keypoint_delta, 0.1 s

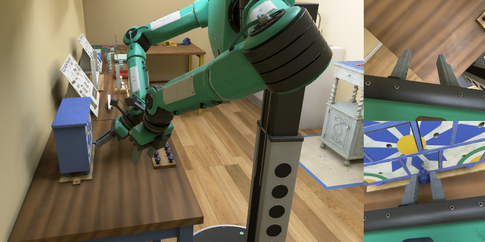R -314 553 1103, -80 58 -14, -17 0 99, 20. L -106 440 789, -31 90 29, 68 0 73, 46. Base. Camera 625, 0 39 92, 100 -1 0

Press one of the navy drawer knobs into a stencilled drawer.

R497499499499501511503502491 L500500500 B500500500
